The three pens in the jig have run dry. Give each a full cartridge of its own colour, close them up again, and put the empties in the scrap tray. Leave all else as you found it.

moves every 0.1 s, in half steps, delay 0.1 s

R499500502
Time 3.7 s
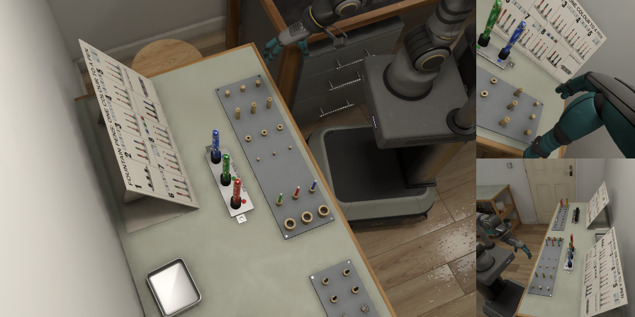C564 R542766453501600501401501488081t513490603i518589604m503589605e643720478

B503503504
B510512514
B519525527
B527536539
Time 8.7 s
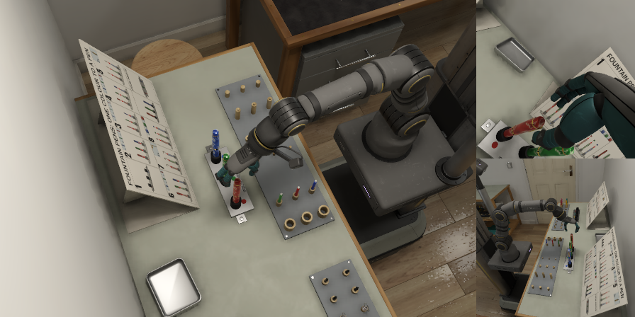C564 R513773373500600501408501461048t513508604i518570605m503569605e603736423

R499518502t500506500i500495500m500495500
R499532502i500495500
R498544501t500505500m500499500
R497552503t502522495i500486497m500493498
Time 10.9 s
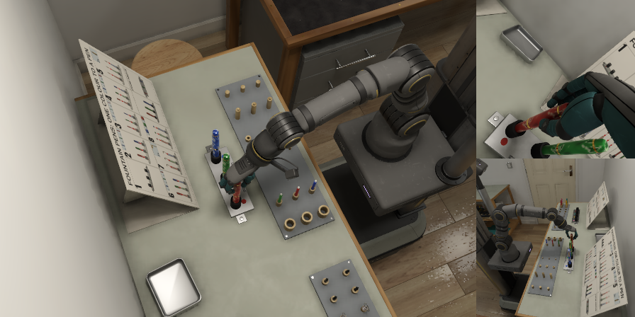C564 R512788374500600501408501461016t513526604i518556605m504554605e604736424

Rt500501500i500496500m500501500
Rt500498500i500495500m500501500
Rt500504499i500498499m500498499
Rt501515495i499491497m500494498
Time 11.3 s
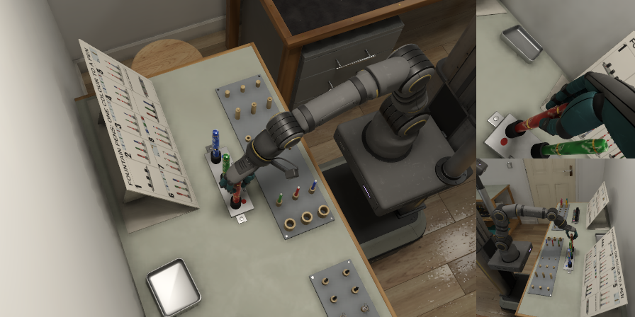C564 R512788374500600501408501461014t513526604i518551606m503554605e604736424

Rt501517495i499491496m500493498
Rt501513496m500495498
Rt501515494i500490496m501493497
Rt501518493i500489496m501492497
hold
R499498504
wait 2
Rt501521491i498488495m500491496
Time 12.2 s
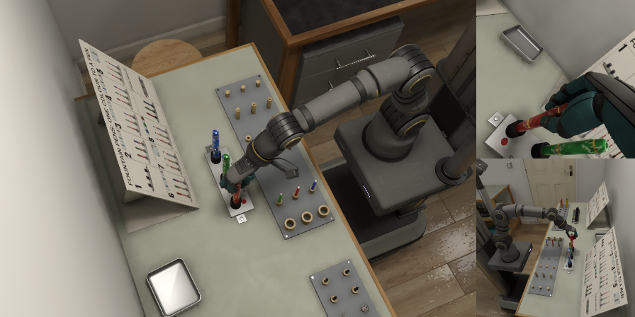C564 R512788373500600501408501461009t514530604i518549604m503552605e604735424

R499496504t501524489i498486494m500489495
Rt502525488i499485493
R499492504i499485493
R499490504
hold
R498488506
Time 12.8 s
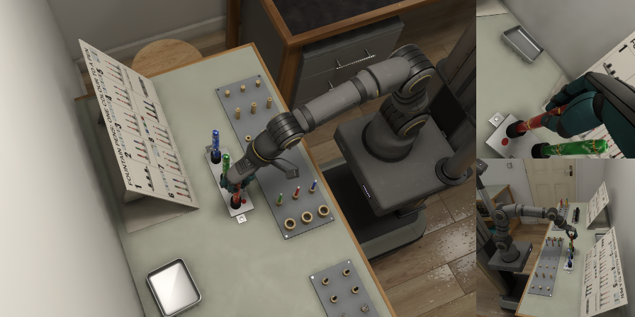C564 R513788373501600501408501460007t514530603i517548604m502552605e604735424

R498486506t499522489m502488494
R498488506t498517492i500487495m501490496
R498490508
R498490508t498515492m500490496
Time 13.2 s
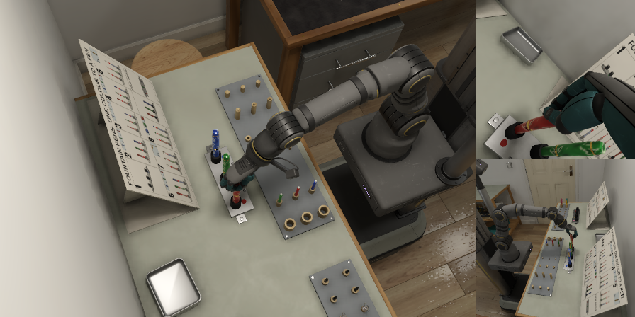C564 R512787373501600501408501460000t518540600i514546603m503550605e604735424

R498490508t498515492i503485494m501489496
R498488508i503484493
Rt498515492m501489495
Rt498516492m501489495
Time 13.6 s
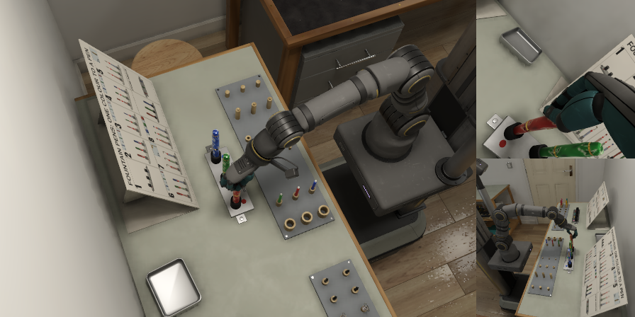C564 R512786373501600501408501460000t519542600i514546604m503549606e603736423

Ri502484492
R500494506i502483492
Rt497515491m501490495
Rt496516491m501490495
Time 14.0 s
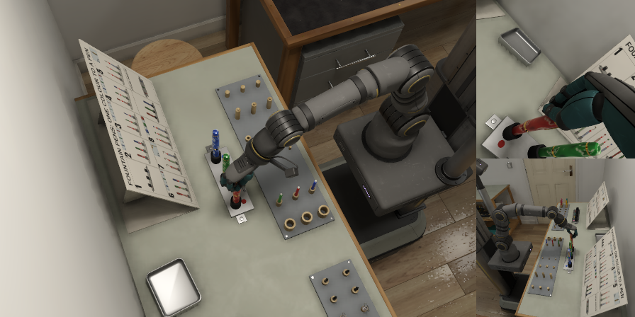C564 R512786373500600501408501461000t521543600i518547605m504547605e603736423

hold
R501496502
R502496499i498481491m499490495
R501496496
R502496492
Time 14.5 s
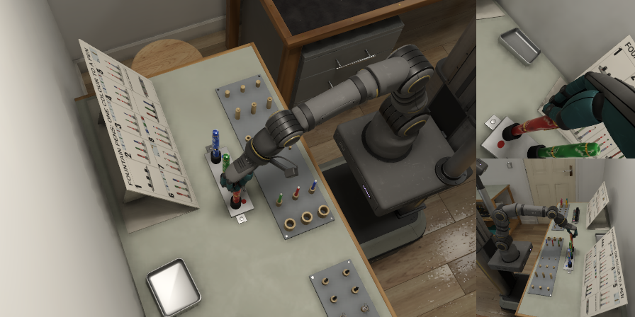C564 R512785373500600501408501461000t520543600i518547605m504546605e603736423

R501496490
R501498490
R500498492m501492496
Ri500480491
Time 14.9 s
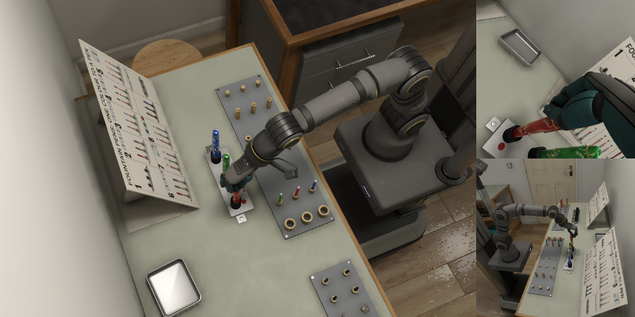C564 R511785372500600502408501461000t519543600i516547605m503544604e602736423

hold
Rt498516491
hold
Rm501493496
R500498500t498517490
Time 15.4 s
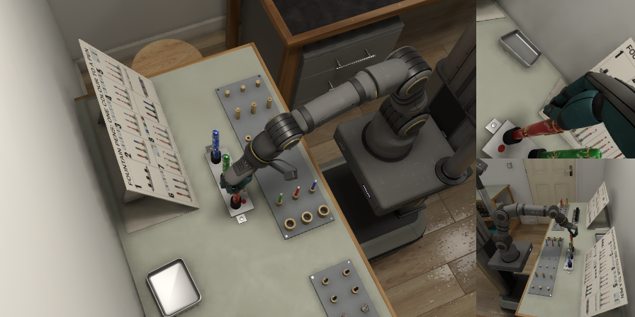C564 R511785371500600501408501461000t519543601i516547605m503543604e602736422

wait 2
R502500501m500494497
hold
R500498500
Ri500479490
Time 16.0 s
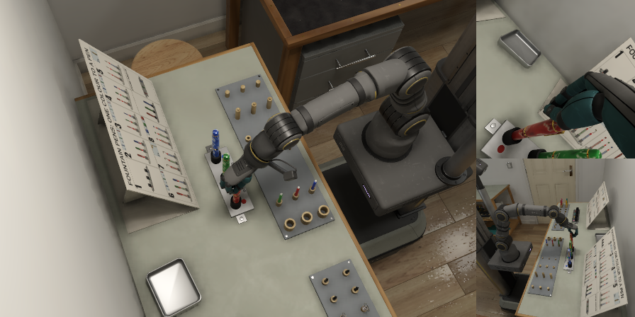C564 R511785371500600501408501461000t519543601i516547605m503542604e602736422

hold
hold
Ri500480490
Rt496507496i500488494m500502499
Rt495486502i501505499m500515501
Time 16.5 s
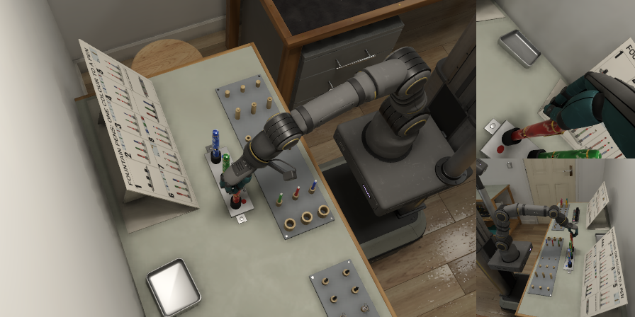C564 R511785371500600501408501461000t519543601i516547605m503541603e602736422

Rt494472504i501517500m499522502
Rt495473503i501517500m500520502
R499500502
Ri500505500
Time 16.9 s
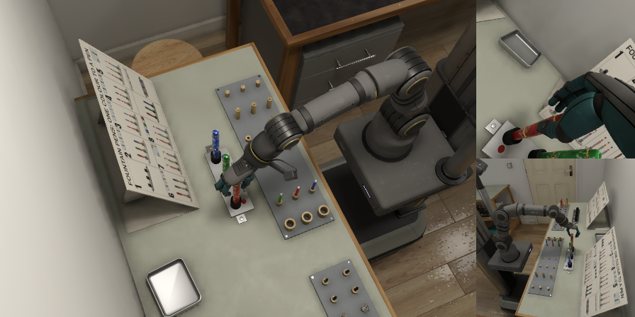C564 R511785371500600501408501461032t513518604i517562605m503563605e602736422

hold
hold
hold
hold
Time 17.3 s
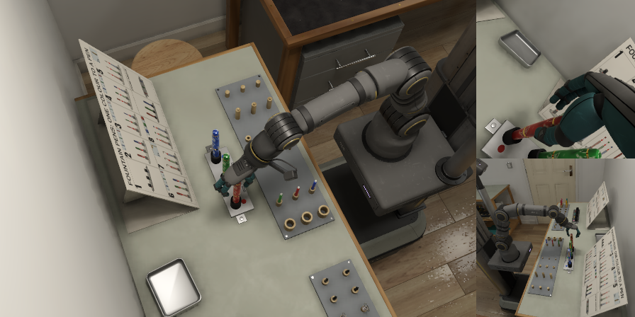C564 R511785371500600501408501461039t513513604i517565605m503565605e602736422

hold
hold
hold
hold
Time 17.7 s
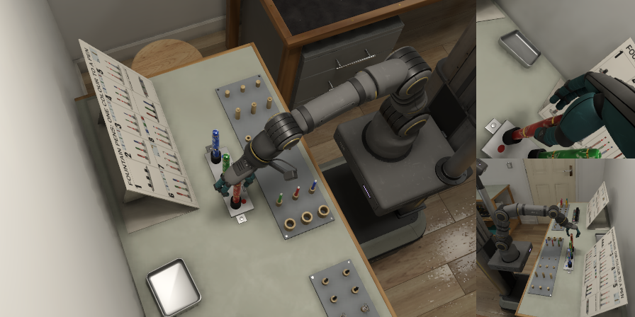C564 R511785371500600501408501461039t513513604i517565605m503565605e602736422

hold
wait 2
R503506505
R505512510
R508516515
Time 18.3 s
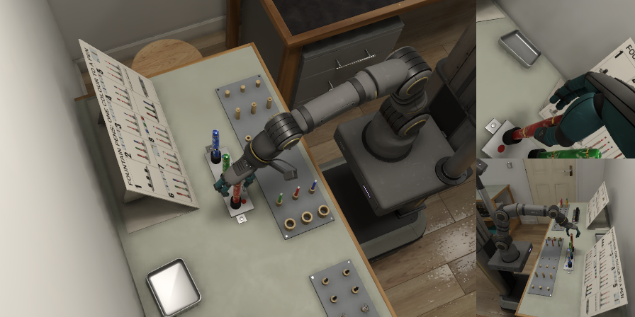C564 R511785371500600501408501461039t513513604i517565605m503565605e602736422

R508516515
R505512512
hold
hold
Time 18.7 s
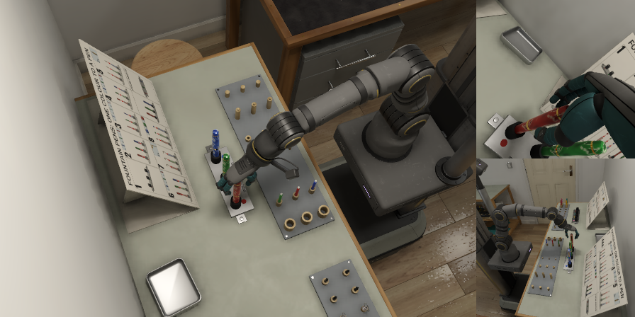C564 R512788373500600501408501461039t513513604i517565605m503565605e604736424

hold
hold
Rt500505500i500495500m500495500
R500500500
Rt500505500i500495500m500495500
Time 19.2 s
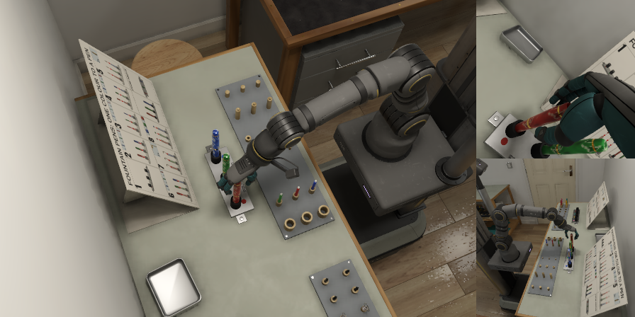C564 R512788374500600501408501461035t513515604i517563605m503563605e604735424

Rt500504500i500495500m500495500
Rt500503500i500496500m500495500
Rt500503500i500495500m500495500
Rt500503500i500495500m500495500
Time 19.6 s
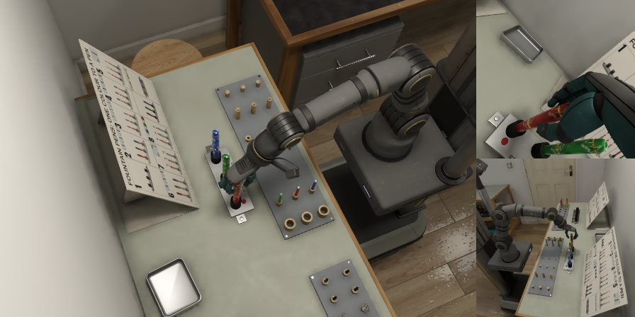C564 R513788374500600501408501461024t513520604i517557605m503557605e604735424

Rt500504500i500495500m500495500
Rt500504500i500495500m500495500
Rt500504500i500495500m500495500
Rt500504500i500495500m500500499
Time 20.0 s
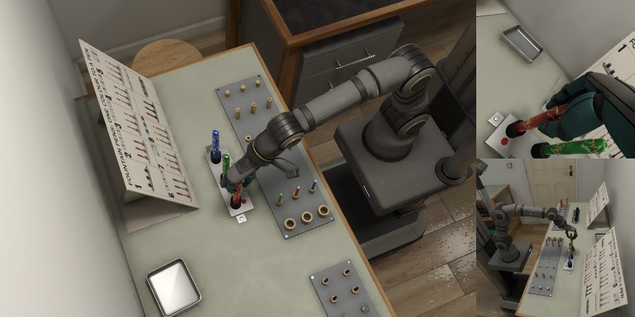C564 R513788373500600501408501461015t513524604i517551605m503552606e604735424

Rt500504500i501500500m500501499
Rt500503499i500497499m500497499
Rt500506498i500495498m501494499
Rt500504498m501495499
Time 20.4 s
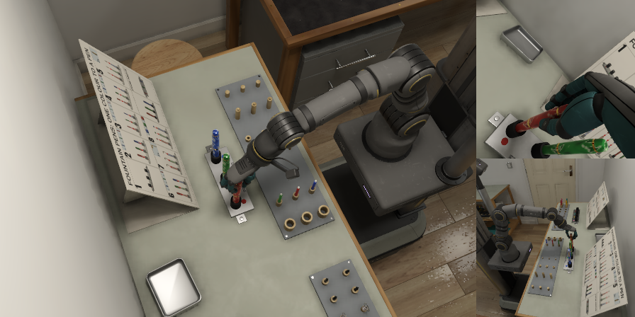C564 R513788373500600501408501461012t513526604i518550606m503552605e604735424

Rt500506498
hold
hold
R499498502t501506499
R500494500
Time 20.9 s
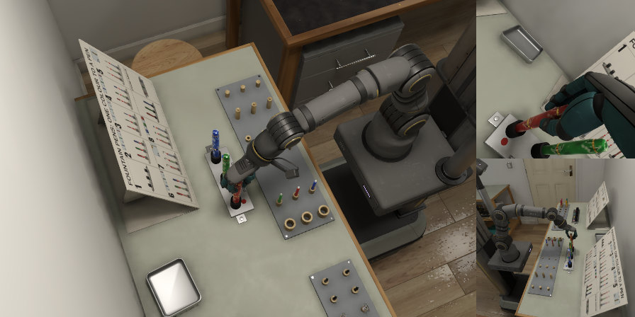C564 R512788373500600501408501461011t513526604i518549605m504551606e604735424

R500492500
R500490500
R501488502
R501488502
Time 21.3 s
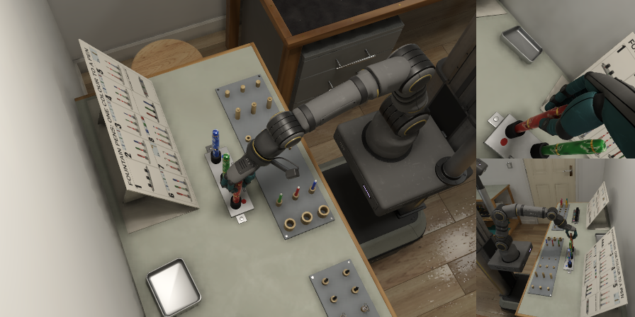C564 R512787373500600501408501461011t513526604i518549605m504551606e604735424

R501488502
R501488502
R501488502
R499490502
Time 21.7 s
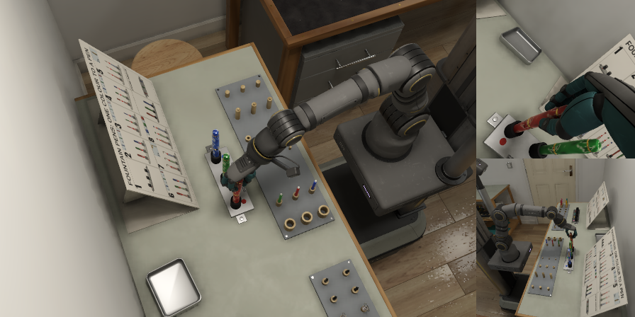C564 R513786374500600501408501461011t514526604i518549605m504551606e604735424

R499492502
hold
hold
hold
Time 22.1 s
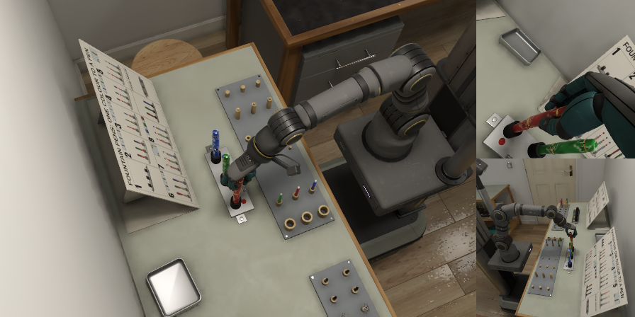C564 R513784374500600501408501461011t514526604i518549605m504551606e604735424

R499498502
R498494499
R498488499
R498484499
R500484500
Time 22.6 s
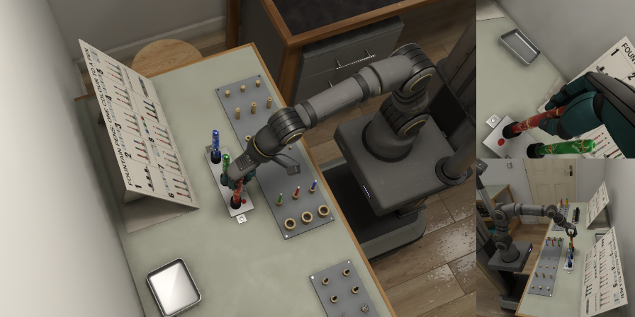C564 R513783374500600501408501461011t514526604i518549605m504551606e604735424

R499484502
R499484502
R498482501
R498482501
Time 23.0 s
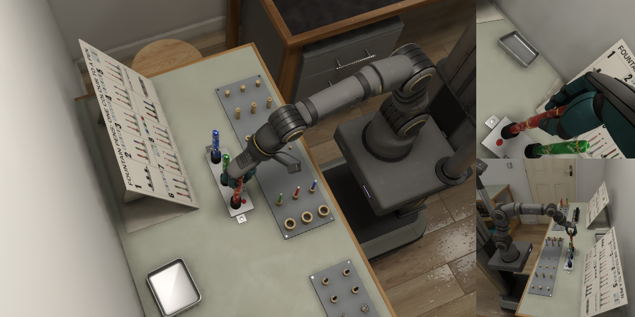C564 R513781374500600501408501461011t514526604i518549605m504551606e604735424

R498482501
R498482501
R499484502
R499484502
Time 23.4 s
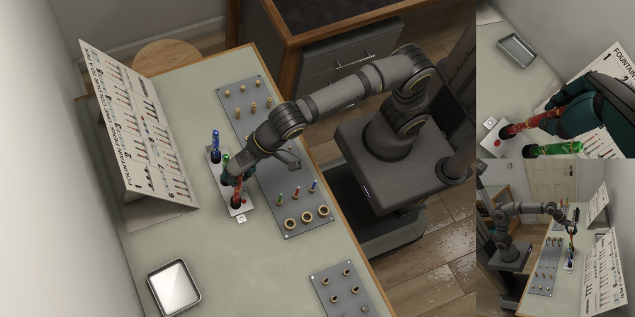C564 R512778374500600501408501461011t514526604i518549605m504551606e604735424

R499484502
R500482500
R498482499
R498482499
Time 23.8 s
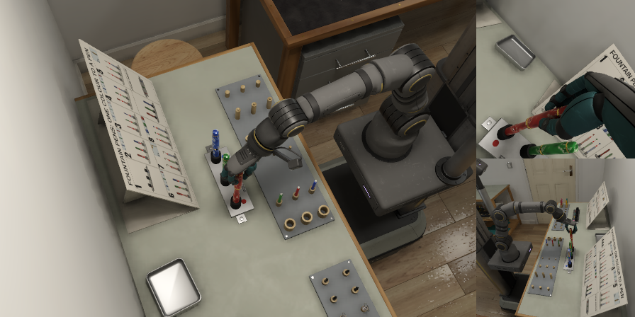C564 R513776374500600501408501461011t514526604i518549605m504551606e604735424

R498482501
R498484501
R499484502
R499486502
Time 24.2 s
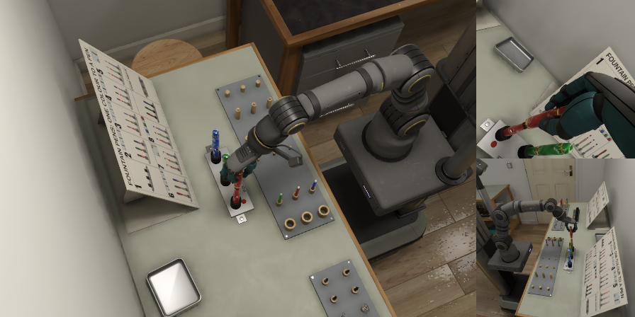C564 R512773374500600501408501461011t514526604i518549605m504551606e603736423

R499484502
R500484500
R500482500
R500484500
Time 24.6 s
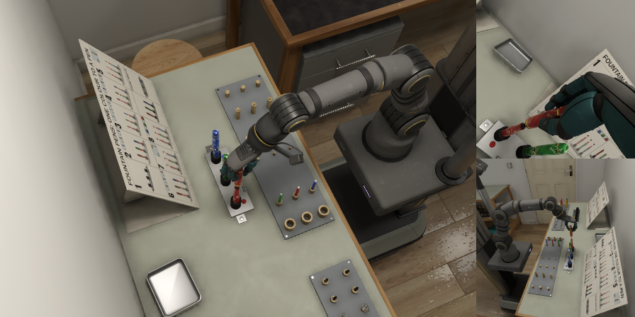C564 R512771374500600501408501461011t514526604i518549605m504551606e603736423

R499484502
R498484501
R497486503
hold
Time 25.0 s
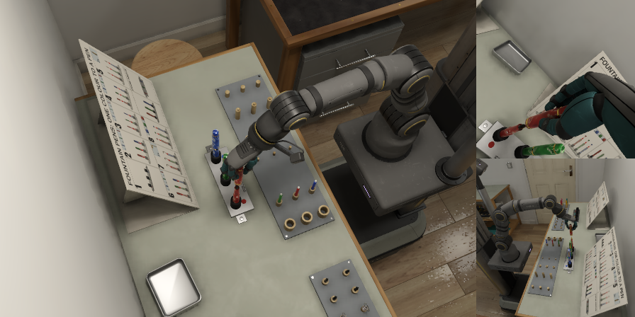C564 R512768374500600501408501461011t514526604i518549605m504551606e603736423

hold
hold
hold
R512500493
R527502487502500499500
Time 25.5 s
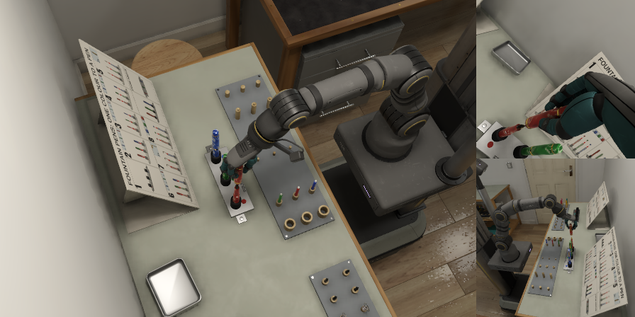C564 R512767374500600501408501461011t514526604i518549605m504551606e602736423

R549504475
R564506467505500497500
R574508462505500497500
R579510461507500496500
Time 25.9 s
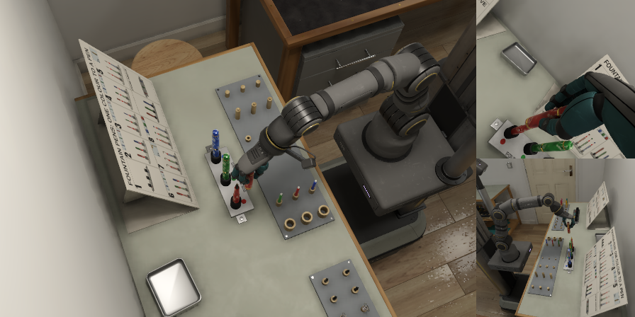C564 R520768370501600503408502461011t514526604i518549605m504551606e606735424

R578516463507500496500
R576520465
R566532470505500497500
R556544473
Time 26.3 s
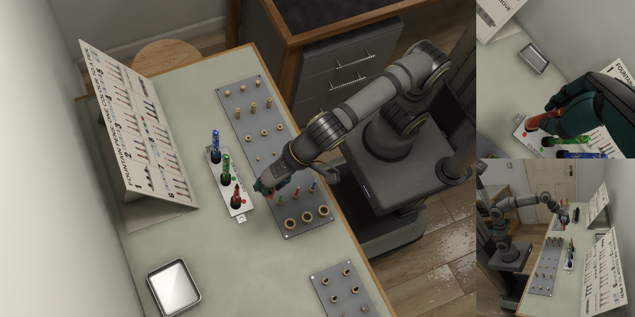C564 R532771364503600506408505461011t514526604i518548605m504551606e612733425

R546560479
R539572483
R538578484
R536580484
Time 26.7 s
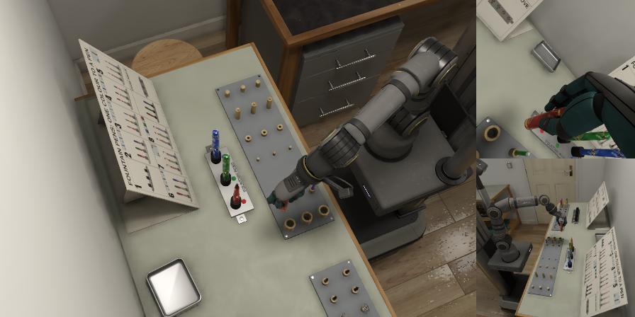C564 R540780361503600508408506461011t514526604i518548605m504551606e616733426

R531582487
R526580489
R518570495
R511558497i499499499m500496498
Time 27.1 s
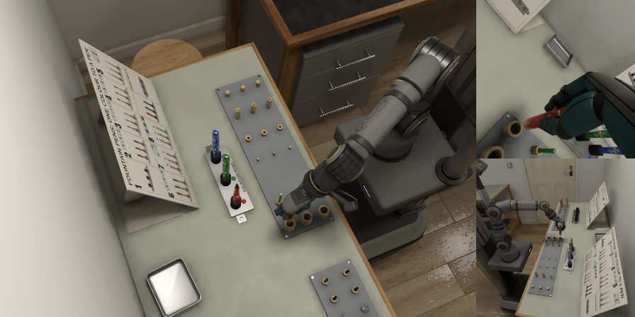C564 R545793358503600508408506461011t514526604i518548605m504551606e617733427

R506544502
R501532502
hold
R499508502
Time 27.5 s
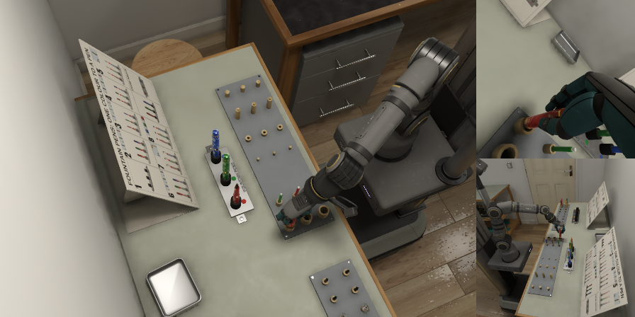C564 R546800358503600508408506461011t514526604i517549604m504550605e616733426

hold
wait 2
R499500502
R501498504
R500498506
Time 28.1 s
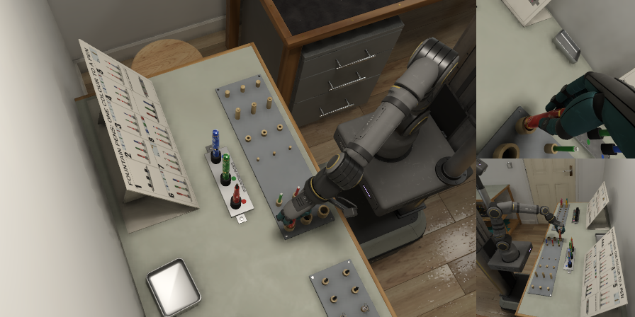C564 R546801358503600508408506461011t514526604i517549604m504550605e616733426

R500498506t499507498i500498500
R499500504
R498502501
R498506501
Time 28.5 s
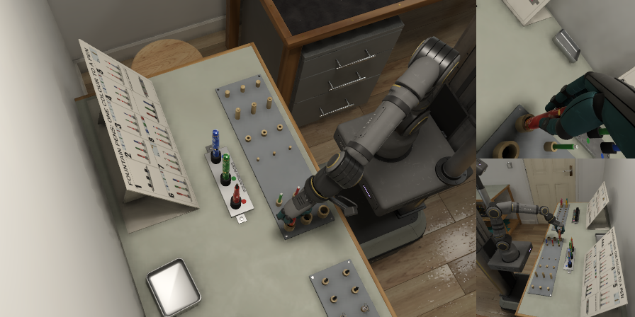C564 R546801359503600507408506461011t514526604i517549605m504551605e617733427

R498508501
R498508501
R499508502
R499498502m500495498
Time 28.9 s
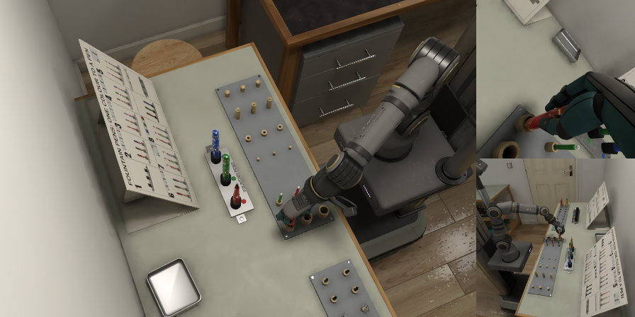C564 R546801359503600507408506461011t514526604i517549605m504551605e617733426

R499498502t499508497i500497499
hold
hold
hold
